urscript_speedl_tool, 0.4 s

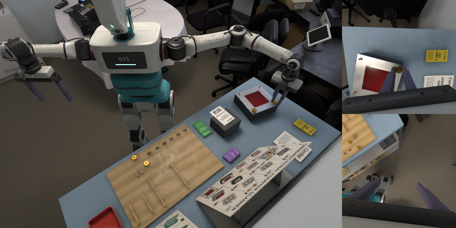R -579 624 626, 0 100 0, -100 0 9, 128. L 516 840 730, 0 100 0, 71 0 -70, 24. Base. Camera 930, -6 78 62, 100 7 0

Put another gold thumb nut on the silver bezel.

speedl(in_tool([0.000, 0.000, 0.000, 0.00, 0.00, 0.00]), a=5) # right
rq_move(0) # right
speedl(in_tool([-0.005, -0.002, -0.016, 0.00, 0.00, -0.01]), a=5) # left
rq_move(187) # left
set_base([0.000, 0.000, 0.000])
